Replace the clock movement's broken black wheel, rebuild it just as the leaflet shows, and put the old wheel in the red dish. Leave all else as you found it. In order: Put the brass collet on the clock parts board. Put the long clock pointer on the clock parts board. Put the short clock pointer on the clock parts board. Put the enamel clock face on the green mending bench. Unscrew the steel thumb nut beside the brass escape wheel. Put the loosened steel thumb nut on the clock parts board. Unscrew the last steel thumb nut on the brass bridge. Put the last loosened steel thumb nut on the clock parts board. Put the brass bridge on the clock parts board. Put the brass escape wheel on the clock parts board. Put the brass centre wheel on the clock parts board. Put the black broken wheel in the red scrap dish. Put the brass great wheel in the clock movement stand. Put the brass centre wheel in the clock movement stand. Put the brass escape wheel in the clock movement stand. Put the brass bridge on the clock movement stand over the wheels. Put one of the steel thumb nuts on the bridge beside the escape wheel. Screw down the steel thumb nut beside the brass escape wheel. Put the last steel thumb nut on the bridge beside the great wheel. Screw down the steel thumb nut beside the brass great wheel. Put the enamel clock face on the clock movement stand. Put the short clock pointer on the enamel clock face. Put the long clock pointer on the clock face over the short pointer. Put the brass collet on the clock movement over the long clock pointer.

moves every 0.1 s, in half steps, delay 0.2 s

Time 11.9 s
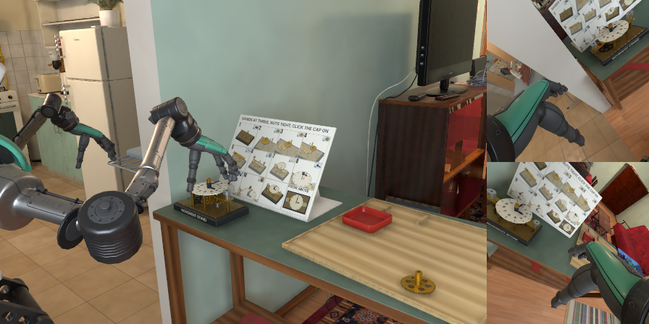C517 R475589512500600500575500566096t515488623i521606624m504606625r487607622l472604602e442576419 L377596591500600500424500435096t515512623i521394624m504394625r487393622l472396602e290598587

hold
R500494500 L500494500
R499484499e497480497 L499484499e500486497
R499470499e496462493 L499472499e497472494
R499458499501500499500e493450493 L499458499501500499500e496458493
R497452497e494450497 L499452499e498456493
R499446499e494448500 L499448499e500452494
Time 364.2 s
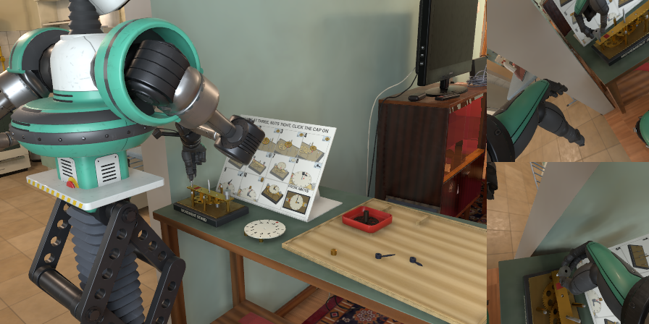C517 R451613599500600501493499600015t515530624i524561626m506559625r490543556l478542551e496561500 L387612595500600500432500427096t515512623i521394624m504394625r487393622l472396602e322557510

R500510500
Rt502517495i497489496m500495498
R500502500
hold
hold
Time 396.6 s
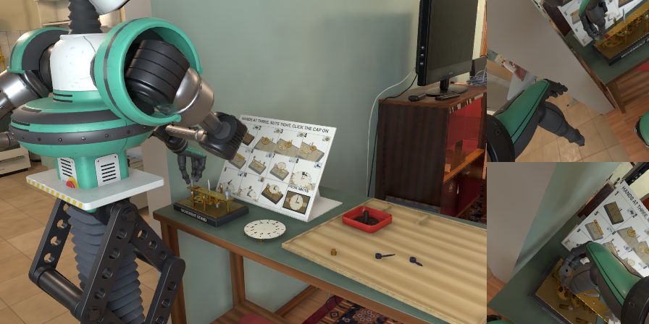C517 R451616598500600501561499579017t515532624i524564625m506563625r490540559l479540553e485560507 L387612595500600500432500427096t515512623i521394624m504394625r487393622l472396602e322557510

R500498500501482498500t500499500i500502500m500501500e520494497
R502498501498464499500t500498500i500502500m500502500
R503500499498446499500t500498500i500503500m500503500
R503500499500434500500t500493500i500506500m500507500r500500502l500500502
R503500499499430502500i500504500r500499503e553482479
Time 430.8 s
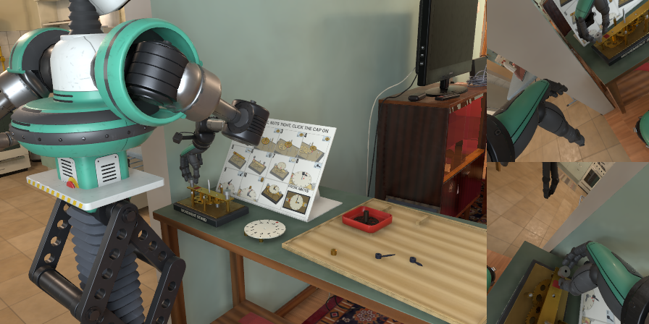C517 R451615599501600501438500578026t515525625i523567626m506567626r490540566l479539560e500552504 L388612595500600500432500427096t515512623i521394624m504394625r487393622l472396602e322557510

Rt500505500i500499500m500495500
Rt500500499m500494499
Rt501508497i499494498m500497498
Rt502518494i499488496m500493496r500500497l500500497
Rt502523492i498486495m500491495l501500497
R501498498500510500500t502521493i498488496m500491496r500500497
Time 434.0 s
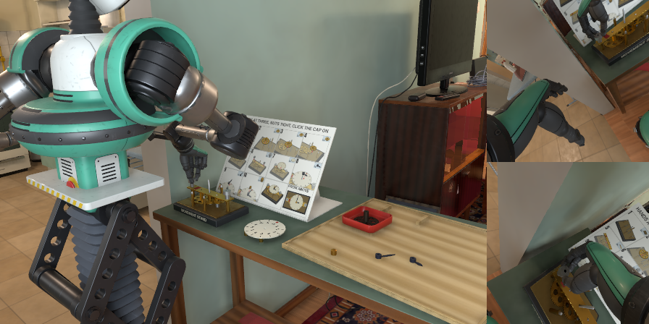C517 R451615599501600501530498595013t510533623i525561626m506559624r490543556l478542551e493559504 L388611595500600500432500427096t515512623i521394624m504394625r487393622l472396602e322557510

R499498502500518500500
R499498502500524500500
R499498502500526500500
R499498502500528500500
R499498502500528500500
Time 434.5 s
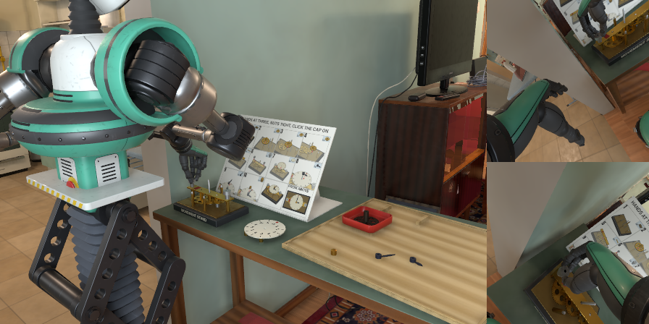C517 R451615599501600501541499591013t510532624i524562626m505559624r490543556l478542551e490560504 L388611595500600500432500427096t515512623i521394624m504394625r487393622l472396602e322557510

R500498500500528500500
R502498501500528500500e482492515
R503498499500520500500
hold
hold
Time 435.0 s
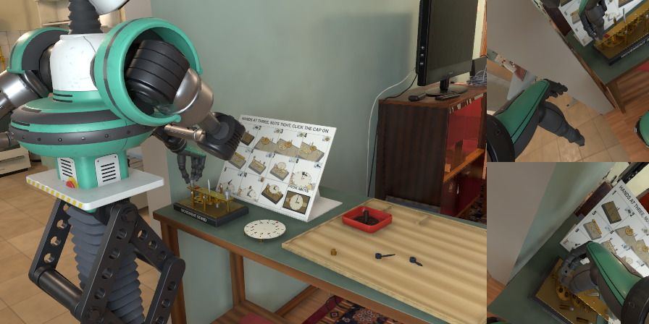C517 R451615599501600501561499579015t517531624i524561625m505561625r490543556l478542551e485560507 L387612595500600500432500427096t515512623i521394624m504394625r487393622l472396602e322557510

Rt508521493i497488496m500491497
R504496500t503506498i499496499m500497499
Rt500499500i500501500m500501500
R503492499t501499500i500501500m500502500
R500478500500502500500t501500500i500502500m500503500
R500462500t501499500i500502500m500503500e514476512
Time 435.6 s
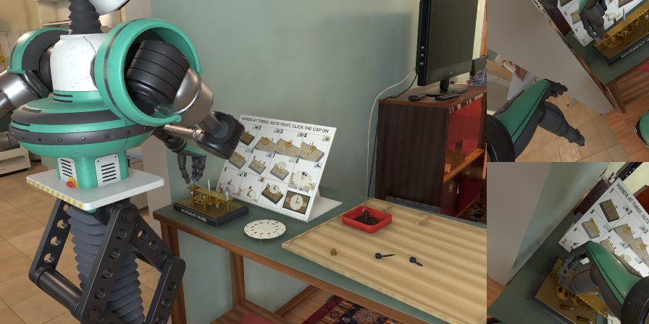C517 R451615599501600501563499578019t516528625i524563626m505561625r490543556l478542551e484560508 L387612595500600500432500427096t515512623i521394624m504394625r487393622l472396602e322557510

R498456499t500495500i500506500m500506500r500499502l500499501e521464516
R500460500t499490499i500510499m500511500r500498504l501498503e515472511
R500476500m501509500r500497505l501498506e506488506
Rt499495500r500499506l500499503
Rt499499500l500500502
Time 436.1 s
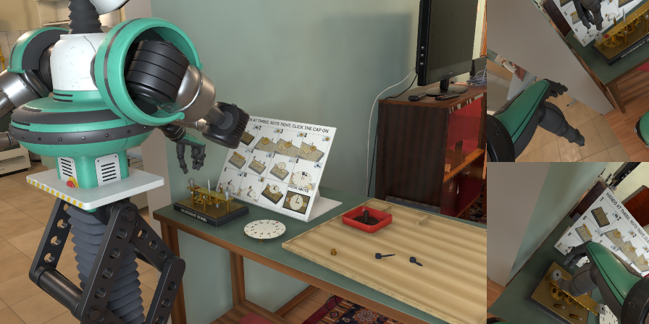C517 R451605599501600501564499577034t516522624i524571625m505571625r490541559l478540553e488554510 L388611595500600500432500427096t515512623i521394624m504394625r487393622l472396602e322557510

Rr500500504l500500502
Ri499501500r500500501
Rt500494501i500509500m500504500r500500502l500500502
Rt499476500i500528497m500519499r499501515l501499506
Rt498460493i498539491m499533495r497522542l500506531
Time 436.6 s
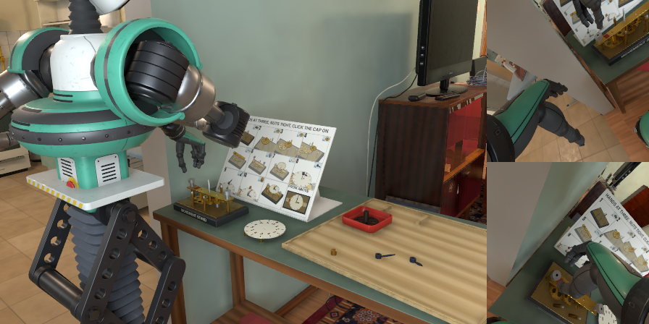C517 R451605599501600501564499577041t515519624i524575625m506575625r490541564l478540557e488554510 L388612595500600500432500427096t515512623i521394624m504394625r487393622l472396602e322557510

Rt500455484i497542483m498545486r494564546l495539546
Rt499468483i497529485m498533487r498585522l489578524
Rt501484488r501565497l492573497
Rt501494494m499509494r503525492l496542482
Ri500501499r501510494l501513489
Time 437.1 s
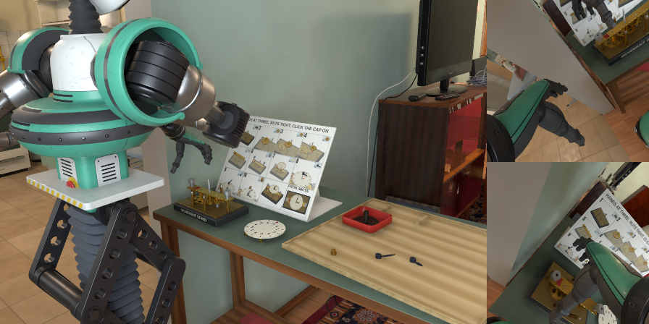C517 R451605599501600501563499577096t514467610i521627609m505624613r486613614l471597603e488554510 L388612595500600500432500427096t515512623i521394624m504394625r487393622l472396602e322557510

R502498497t500503502i500497503m500498503r500500502l502500500
R513492485500498500500t500505504i500495504r500498503
R528486470500496500500t500504504i500495504m500495504r500495504
R551490451500494500500t500505504i500494504m500496503r500496503
R568498433500492500500t500504503i500496503m500497502
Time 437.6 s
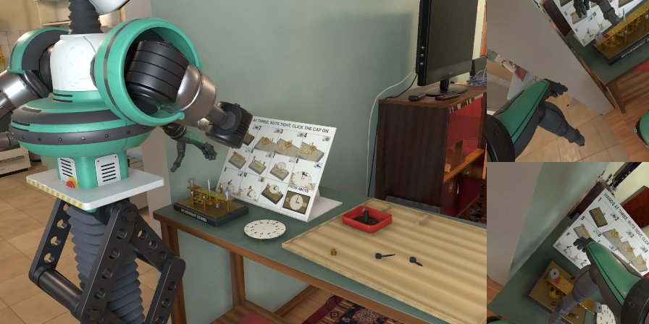C517 R453604597501600501563499578096t515467610i521626610m504626613r488626609l472618592e490554509 L387612595500600500432500427096t515512623i521394624m504394625r487393622l472396602e322557510

R577502424500490500500i500501500m500499500e587500423
R578502423500488500500t500504502i500498501m500498501e584492417
R577502422500490500500t500499500i500499501m500499501e576490410
R577504422500490500500t500502502i500497502m500499501e566486404
R576506423500490500500t500511506i500494503m500497501e559482400
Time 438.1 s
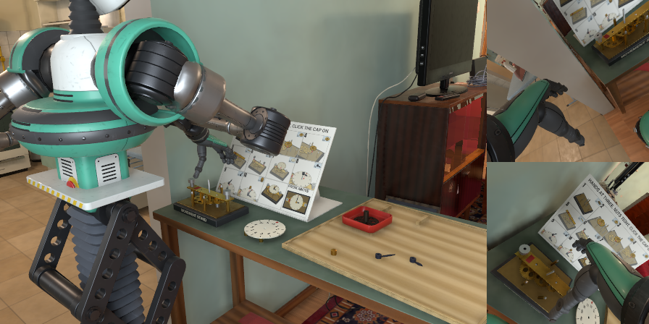C517 R472603578501600503556497583096t515473614i521622613m504622615r488623612l472617592e510555492 L388612595500600500432500427096t515512623i521394624m504394625r487393622l472396602e322557510

R575508425500490500500t500500499i501500500m500501500e548478399
R571514428498490499500m500501500e537478402
R565516434500490500500t500494496e527476407
R555528444500492500500e517482422
R547536453500494500500e509486436
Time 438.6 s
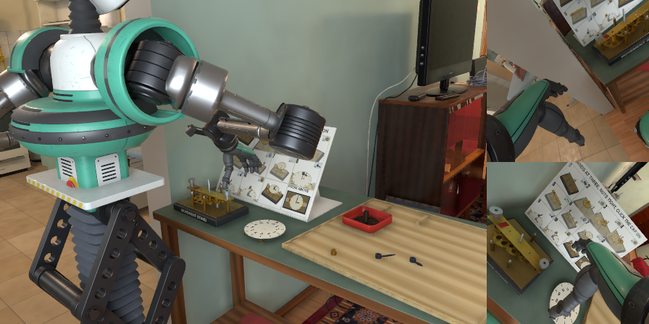C517 R492606558502600503547496588096t515475615i521620615m504622616r488623612l472617592e525550465 L388611595500600500432500427096t515512623i521394624m504394625r487393622l472396602e322557510

R541544461500496500500t501498499e504492449
R537556463500496500500e499500458
R532568468500496500500e494508467
R528574470501496498500e490512476
R519566479
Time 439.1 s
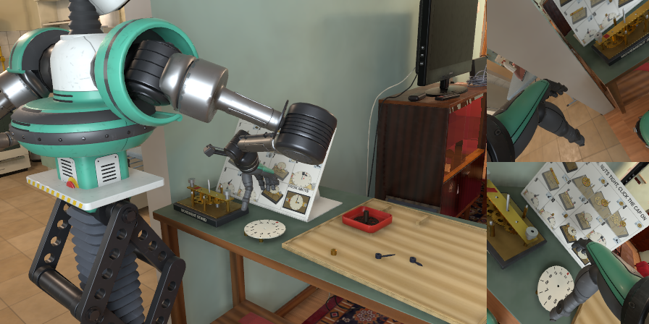C517 R504618546502600504542496590096t514473614i522621614m504622616r488623612l472617592e527547448 L387612595500600500432500427096t515512623i521394624m504394625r487393622l472396602e322557510

R512550486
R506530494
R503514499
R499506502
hold
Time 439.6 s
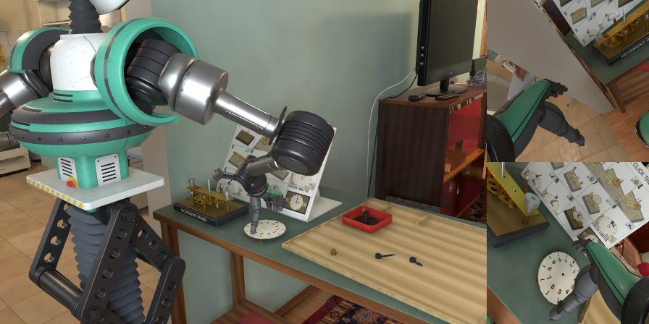C517 R508632542502600504541495591096t514472614i522621614m504622616r488623612l472617592e525550444 L388612595500600500432500427096t515512623i521394624m504394625r487393622l472396602e322557510

R500500500
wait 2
R500510500500498500500
R501522498
R500526500500498500500
R500522500
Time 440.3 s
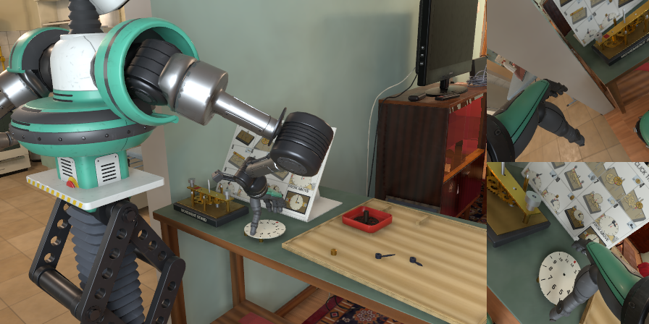C517 R508633542502600504541495591096t514472614i522621614m504622616r488623612l472617592e525551444 L388612595500600500432500427096t515512623i521394624m504394625r487393622l472396602e322557510

R500514500
R500504500
hold
Rt501503502i500498502m500497502r500497502l500497503
Rt501505503i500496503m500495503r500495504l500495505
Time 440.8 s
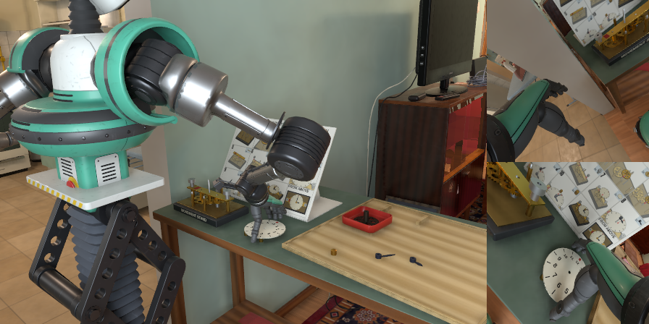C517 R508638542502600504540495592096t514472614i522621614m504622616r488623612l472617592e524553445 L388612595500600500432500427096t515512623i521394624m504394625r487393622l472396602e322557510

Ri500495503m500495503r500495504l500495505
Rt500503502i500495503m500495503r500495504l500495504
Ri500496503m500496503r500494504l500495503
Rt500501501m500496503r500494504l500494504
Rt500502502i500496503m500496503r500493503l500493504
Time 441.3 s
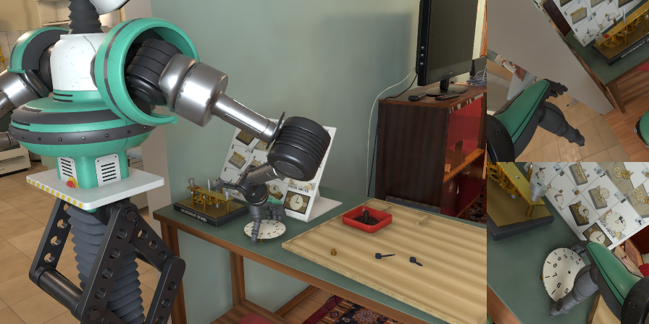C517 R508638542502600504540495592096t515478617i521615618m504615620r488616617l472609599e524553445 L388612595500600500432500427096t515512623i521394624m504394625r487393622l472396602e322557510

Rt500504502i500495503m500495503r500493503l500495503
Rt500504502i500494503m500495503r500494502l500495503
Rt500507503i500499500m500494502r500496501l500495502
Rt500501500m500499500r500501500l500496502
Rt500505502i499496502m500499500r500498501l499505497
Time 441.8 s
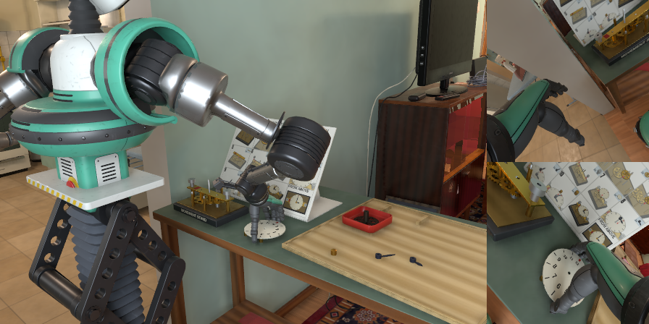C517 R508638542502600504540495592096t515481619i522610622m504609625r488607621l473598606e524553445 L388612595500600500432500427096t515512623i521394624m504394625r487393622l472396602e322557510

Rt500507502i499493503m500498500r500499500
hold
Rt499507502m500497501r500499500
Ri500494502m500496501r500499500
Rt499505501
hold
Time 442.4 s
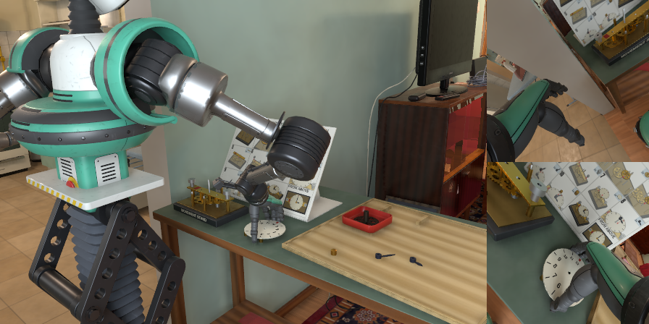C517 R508638542502600504540495592096t516483620i522611622m504609624r487608621l472598605e524553445 L387612595500600500432500427096t515512623i521394624m504394625r487393622l472396602e322557510

R500500500
R500498500
hold
R500498500
R500496500
R500492500t498504501i499494502
R500486500
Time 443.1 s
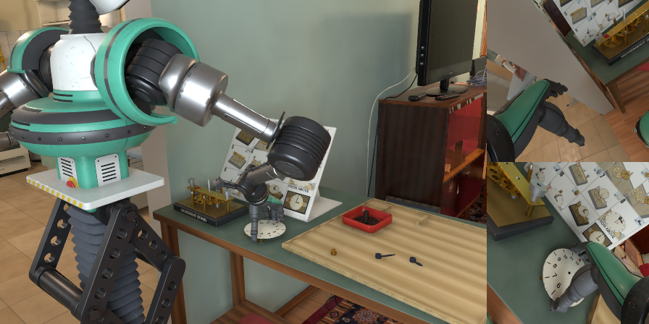C517 R508638542502600504540495592096t516483620i522610622m504609625r487608621l472599605e524553445 L388612595500600500432500427096t515512623i521394624m504394625r487393622l472396602e322557510

R500484500
R500486500
R500490500
hold
hold
